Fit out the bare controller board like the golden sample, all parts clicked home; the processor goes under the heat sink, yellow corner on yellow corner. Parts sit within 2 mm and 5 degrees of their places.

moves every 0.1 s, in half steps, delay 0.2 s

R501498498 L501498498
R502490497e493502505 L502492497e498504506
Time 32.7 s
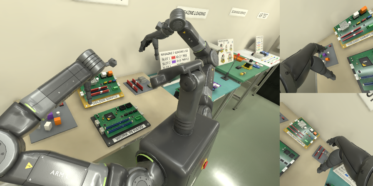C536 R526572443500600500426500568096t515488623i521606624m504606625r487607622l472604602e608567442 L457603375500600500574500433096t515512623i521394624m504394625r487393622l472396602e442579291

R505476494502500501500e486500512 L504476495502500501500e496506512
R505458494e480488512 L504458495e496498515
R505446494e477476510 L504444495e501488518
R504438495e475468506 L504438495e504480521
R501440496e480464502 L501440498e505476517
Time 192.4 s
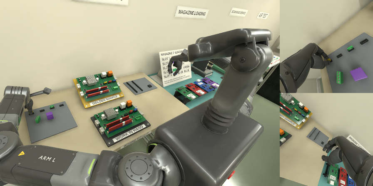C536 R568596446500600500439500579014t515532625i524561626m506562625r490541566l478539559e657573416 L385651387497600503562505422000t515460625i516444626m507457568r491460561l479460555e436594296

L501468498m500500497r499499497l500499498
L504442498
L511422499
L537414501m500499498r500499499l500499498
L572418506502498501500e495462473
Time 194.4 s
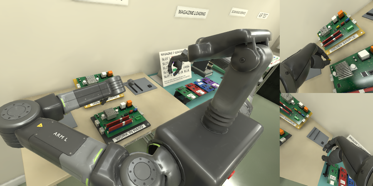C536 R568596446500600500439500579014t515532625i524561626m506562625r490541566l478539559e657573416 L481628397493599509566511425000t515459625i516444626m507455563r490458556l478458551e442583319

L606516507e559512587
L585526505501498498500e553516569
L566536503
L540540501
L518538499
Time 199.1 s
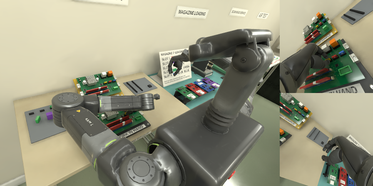C536 R568596446500600500439500579014t515532625i524561626m506562625r490541566l478539559e657573416 L508645399492599509566512426000t515457624i517444626m507455563r490457556l478458551e457593341

hold
L498498499t502481492i503521491
L500498497t501493498i501507498
Lt500501500i500499500
Li499499500
Lt499501500i499498500
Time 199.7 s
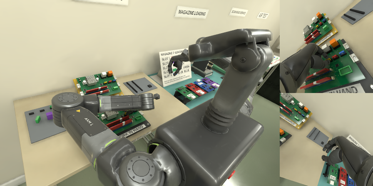C536 R568596446500600500439500579014t515532625i524561626m506562625r490541566l478539559e656573416 L508645399492599509566512426000t515459624i517443626m507455563r490457556l478458551e457593341

Lt500502499i500498499
Lt500506499i499496499m500500502r500501501l500501501
Lt500507500m500501505r500500503l501503503
Lt500505500i499499500m500501504r500502506l500501504
L500486497t500506501i499496500m499501507r500501503l501501503
L500460497t500505500r500503504l501500505
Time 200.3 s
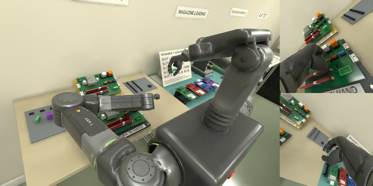C536 R568596446500600500439500579014t515532625i524561626m506562625r490541566l478539559e656573416 L508645399492599509566512425004t515466624i516438625m507456566r490457558l478460552e457593341

L484438495500496500500m500500505r500502504
L453432489500492500500e473458473
L415444479500484500500m500500502l500500502e452462447
L381462470498476499500r500499502e442474424
L362480466498466499500e441490413
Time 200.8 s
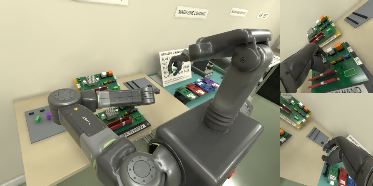C536 R568596446500600500439500579014t515532625i524561626m506562625r490541566l478539559e656573416 L503634398492599509568512428010t515471624i515435625m507457573r490461564l479461558e452586336

L355490465498462499500e448496411
L356498466498458499500e457498418
L356498466498456496500e467498426
L358498467500454497500e475500435
L356498466500452497500e478500437
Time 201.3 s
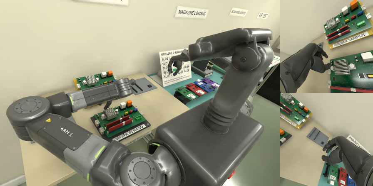C536 R568596446500600500439500579014t515532625i524561626m506562625r490541566l478539559e657573416 L469630390491600505587510451011t515471624i515434625m506457574r490460566l479461559e440584315

L358498465498452499500e485498450
L353498464498452499500e487500455
L355498465498454499500e491500463
L359500466501458498500e493500469
L369508469501464498500e496502479
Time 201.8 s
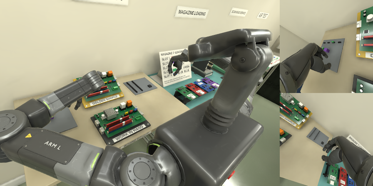C536 R568596446500600500439500579014t515532625i524561626m506562625r490541566l478539559e657573416 L434630381493600501599507489011t515471624i515434625m506457574r490460566l479461559e436584302

L383516472500470500500e497506488
L403526475500476500500
L424536481500482500500
L447544486500488500500
L471544492
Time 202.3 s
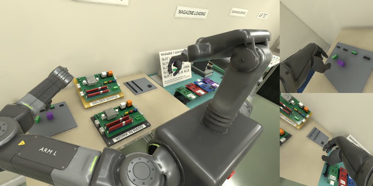C536 R568596446500600500439500579014t515532625i524561626m506562625r490541566l478539559e657574416 L405634374495600499599505516011t515471624i515434625m506457574r490460566l479461559e436586299

L490532497502498501500
L498516499
hold
hold
hold
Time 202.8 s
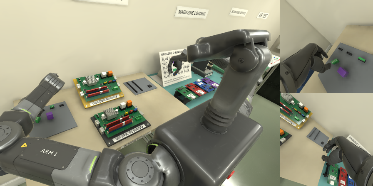C536 R568596446500600500439500579014t515532625i524561626m506562625r490541566l478539559e657574416 L399642373495600499598505520011t515471624i515434625m506457574r490460566l479461559e436589300

hold
L499510504
L497522513500502500500
L498530516500504500500
L499530512
L500526503
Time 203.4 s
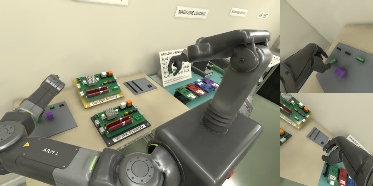C536 R568596446500600500439500579014t515532625i524561626m506562625r490541566l478539559e657574416 L399646376495600499598505519011t515471624i515434625m506457574r490460566l479461559e437591302

L501520498
L501510498
hold
hold
hold
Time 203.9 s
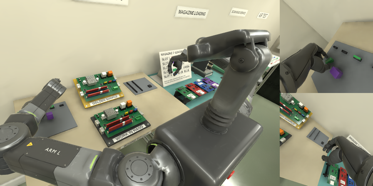C536 R568596446500600500439500579014t515532625i524561626m506562625r490541566l478539559e657574416 L399650376495600499598505518011t515471624i515434625m506457574r490460566l479461559e437593303

Lt500496500i500505500
hold
Li500505500
Lt500497500i500505500
Lt500497500i500505500
Lt500497500i501506500
Lt501500500i500502499
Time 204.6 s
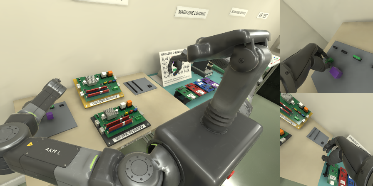C536 R568596446500600500439500579014t515532625i524561626m506562625r490541566l478539559e657574416 L399650376495600499598505518003t515467624i516441626m506457574r490460566l479461559e437593303

Lt501496499i501506498m500500499r500500499
Lt501491497i502509496m500500497r500500497l500500497
Lt501488496i502510496l501500497
Lm500500497r500500497
Li501510497m500500497r500500497l501499498
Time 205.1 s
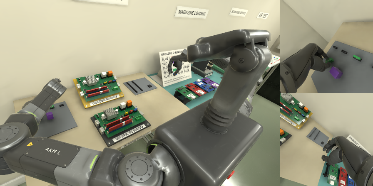C536 R568596446500600500439500579014t515532625i524561626m506562625r490541566l478539559e657574416 L399650376495600499598505518001t515466624i516444625m506457572r490460564l478461558e437593303

Lm500500497l501499498
Lm500500497r500500497l500500498
Li502511496m500500497r500500497l500500498
L500494497
L500476497m500500497r499499497l500499498e498484499
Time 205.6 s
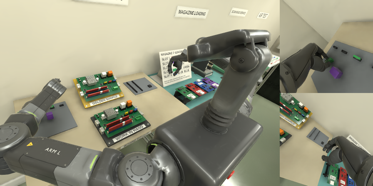C536 R568596446500600500439500579014t515532625i524561626m506562625r490541566l478539559e657574416 L399650376495600499598505518000t515465624i516443626m506457568r491460560l479460554e437593303

L501454498e498474496
L508428499500502500500e497466495
L522416502500506500500t501489497m500499498r500499499l500499499e497466495
L556414506500514500500e496466492
L593424512500520500500e498470493
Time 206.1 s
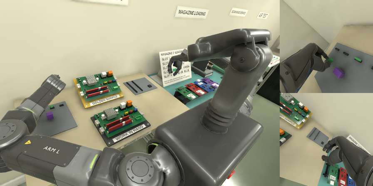C536 R568596446500600500439500579014t515532625i524561626m506562625r490541566l478539559e657574416 L400641376495600499598505517001t515466624i516444625m506456565r490459557l479459552e436587302

L623448515500526500500r500499499e500480500
L636470518500530500500e503488510
L645488519500536500500e503496515
L646498521498538499500e506500528
L644500521498540499500e509502537
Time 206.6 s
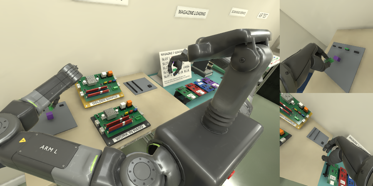C536 R568596446500600500439500579014t515532625i524561626m506562625r490541566l478539559e657573416 L425627380494600501600506497001t515466624i516444625m506455563r490458556l478458551e436583302

L648500522500542497500e515500550
L645502519500542497500e518502555
L645500519500542497500e522486560
L645500519498540499500e529474571
L645498519500540500500e536458577
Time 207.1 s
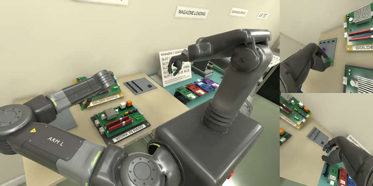C536 R568596446500600500439500579014t515532625i524561626m506562625r490541566l478539559e657573416 L461627386495600502593505464001t515466624i516444625m506455563r490458556l478458551e440582314

L645498519500538500500e546462584
L640500519501536498500e551476583
L639502517500534497500e563478585
L630504516500530497500e568470579
L616508514500524500500e573478575
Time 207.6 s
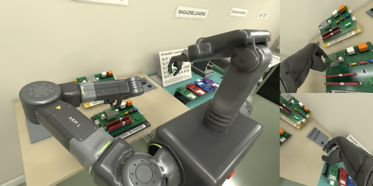C536 R568596446500600500439500579014t515532625i524561626m506562625r490541566l478539559e656574416 L496628391496600503576506436001t515466624i516444625m506455563r490458556l478458551e451575334

L600518512500518500500e568498566
L579528509500512500500
L559536506501508498500
L533538503
L514536501t502489497r500499500
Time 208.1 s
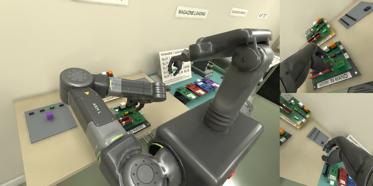C536 R568596446500600500439500579014t515532625i524561626m506562625r490541566l478539559e656573416 L522632395496600503565505424001t515466624i516444625m506455563r490458556l478458551e466574349

L501526498
L500516497
L498506499
hold
hold
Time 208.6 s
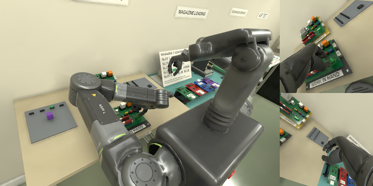C536 R568596446500600500439500579014t515532625i524561626m506562625r490541566l478539559e656573416 L525639396496600504564505423001t515466624i516444625m506455563r490457556l478458551e468578351

L500498497
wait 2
L498500499498502499500
L497502498
L497504498
L498506496
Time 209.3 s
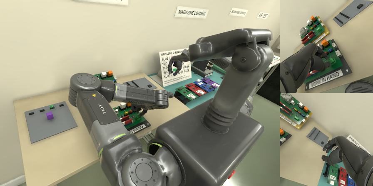C536 R568596446500600500439500579014t515532625i524561626m506562625r490541566l478539559e656573416 L525640396497600503563504423001t515466624i516444625m506455563r490457556l478458551e468578351

L500506497
L498506499
L498506499
L498506499
hold
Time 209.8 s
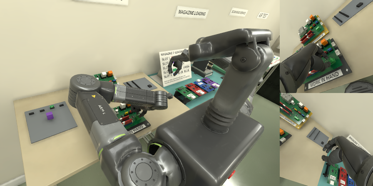C536 R568596446500600500439500579014t515532625i524561626m506562625r490541566l478539559e656573416 L524642396497600503563504423001t515466624i516444625m506455563r490457556l478458551e468580351

hold
hold
Lt503482494i502516494
L500500497t504475490i504522490
L500504497i504523490
L500508497t504475489i505524489
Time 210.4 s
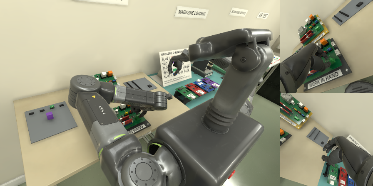C536 R568596446500600500439500579014t515532625i524561626m506562625r490541566l478539559e656573416 L524643396497600503563504423001t515465624i516444625m506455563r490457556l478458551e468580351

L498510499
L498512499
L498514499
L498518499e505504504
L498522499498500499500
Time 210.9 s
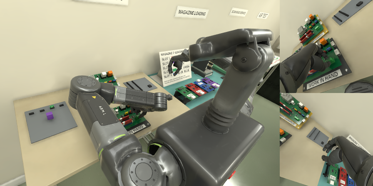C536 R568596445500600500439500579014t515532625i524561626m506562625r490541566l478539559e656573416 L525644396497600504563505423000t515464624i516444625m506455563r490457556l478458551e468581351

L498524499
L498524499t503476491i505525489
hold
L498516499
L497508498
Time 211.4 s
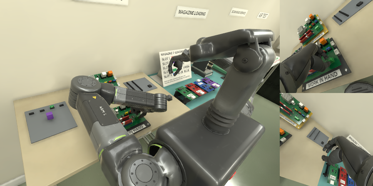C536 R568596445500600500439500579014t515532625i524561626m506562625r490541566l478539559e657573416 L525644396497600505564505423000t514464623i516444625m506455563r490457556l478458551e468581351

L497500498
L497494498
L498494499
hold
hold
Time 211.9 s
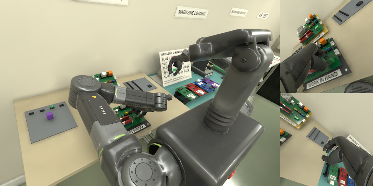C536 R568596446500600500439500579014t515532625i524561626m506562625r490541566l478539559e656573416 L525644396497600503563504423000t515465624i516444626m506455563r490457556l478458551e468580351

Lt502481493i503519492
L500498497t500493498i501507498
Lt500501500i500499500
L500494497t500501500i500499500
L500472497t500502500i500499500
L498444499t500502500i500498500
L492414497t500505500i499494499m500500502r500501501l500501501e491448488
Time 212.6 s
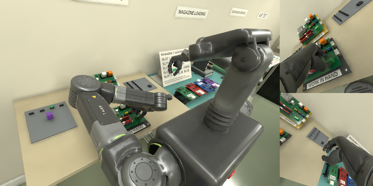C536 R568596446500600500439500579014t515532625i524561626m506562625r490541566l478539559e656573416 L525643396497600503563504423004t515467624i516442626m506455563r490457556l478458551e468580351

L477400490t500503500m500501505r500500503l500502504e483438476
L443404476m500501504r500501504l500501503
L404424460m500501507r500501503l501501505
L373450451r500503504l501501504
L364474447m500500505r500502504l501501504e405498372
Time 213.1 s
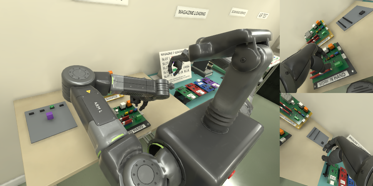C536 R568596446500600500439500579014t515532625i524561626m506562625r490541566l478539559e656573416 L518623393497600503563504423010t514471624i515436625m506456567r490458559l478460554e458568340

L359490446r500502503l500500502e416504358
L361496447m500500502r500500502l500500502
L361498447r500500502
L367502446
L377498452
